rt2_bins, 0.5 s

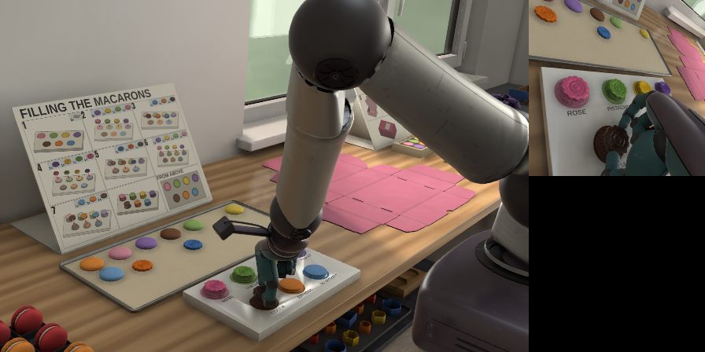R 457 34 31, 0 0 -100, 73 -68 0, 20, tips 17 23 106, 17 70 107, 7 45 62, -10 43 55, -22 42 51. Camera -111 797 599, 57 -74 -34, -77 -63 7

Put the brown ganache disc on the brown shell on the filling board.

0 128 128 124 128 128 128 243 128 128 128 128 128 128 128 128 128 128 128 128 128 128 128
